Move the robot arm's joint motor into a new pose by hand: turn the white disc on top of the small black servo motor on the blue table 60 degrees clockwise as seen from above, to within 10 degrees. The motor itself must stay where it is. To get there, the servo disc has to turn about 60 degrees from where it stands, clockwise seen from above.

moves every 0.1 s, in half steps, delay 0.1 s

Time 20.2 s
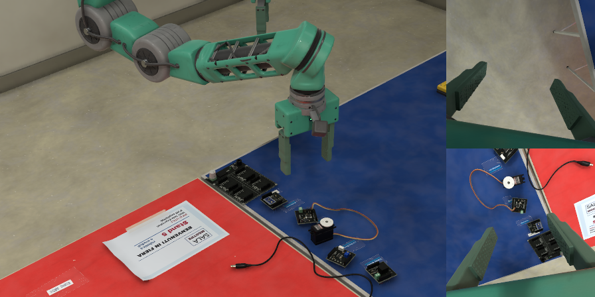C535 R533711537500600500410500456080e463675595 L518703674501600500490500400104e451675731

hold
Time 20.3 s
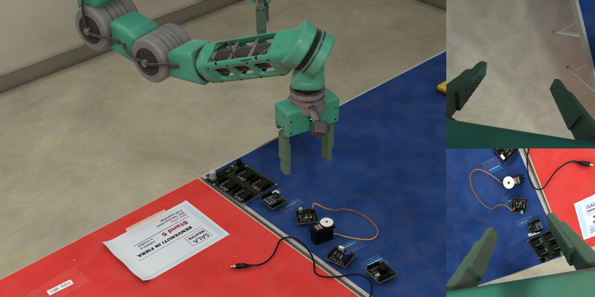C535 R533711537500600500410500456080e463675595 L518703674501600500490500400104e451675731

done
